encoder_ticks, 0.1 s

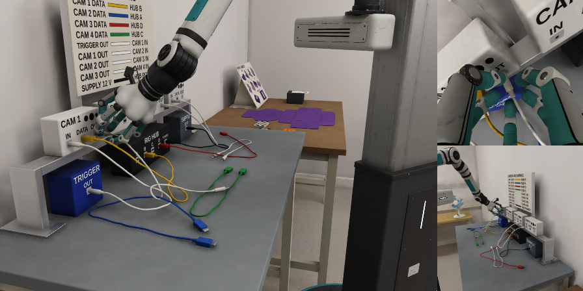R joints -90 67 78 -96 31 -50, 193 743 171, 52 53 -67, -47 -48 -74, 33, tips 0 -23 146, 22 -6 145, 14 20 147, -14 20 147, -22 -6 146. Torso joints 930. Base. Camera -718 922 401, 85 -45 -29, -47 -88 0
1028,2809,2933,957,2401,1478,33,0,-23,146,22,-6,145,14,20,147,-14,20,147,-22,-6,146,930,0,0,2048

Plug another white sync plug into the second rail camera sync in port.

1027,2806,2936,959,2401,1477,35,0,-25,147,25,-8,146,15,21,147,-15,21,147,-24,-8,147,930,0,0,2048
